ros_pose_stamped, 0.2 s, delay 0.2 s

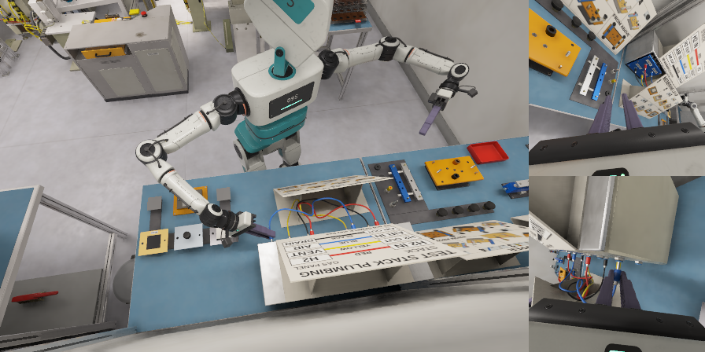R 498 -312 132, 49 61 -63, -25 -60 -76, 14. L 480 476 225, 38 -70 -61, 5 -64 77, 24. Base. Camera 684 -440 1060, -40 23 -89, 52 86 -1
right_pose: {position: {x: 0.4976, y: -0.3125, z: 0.1316}, orientation: {x: -0.875, y: 0.220, z: -0.179, w: 0.392}}
right_gripper: {position: 0.0143}
left_pose: {position: {x: 0.4800, y: 0.4765, z: 0.2249}, orientation: {x: 0.890, y: 0.103, z: 0.164, w: 0.413}}
left_gripper: {position: 0.0240}
base: {forward: 0.0000, left: 0.0000, turn_left: 0.000}

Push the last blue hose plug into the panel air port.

right_pose: {position: {x: 0.5012, y: -0.3141, z: 0.1317}, orientation: {x: -0.875, y: 0.220, z: -0.179, w: 0.391}}
right_gripper: {position: 0.0004}
left_pose: {position: {x: 0.4798, y: 0.4766, z: 0.2250}, orientation: {x: 0.890, y: 0.103, z: 0.164, w: 0.413}}
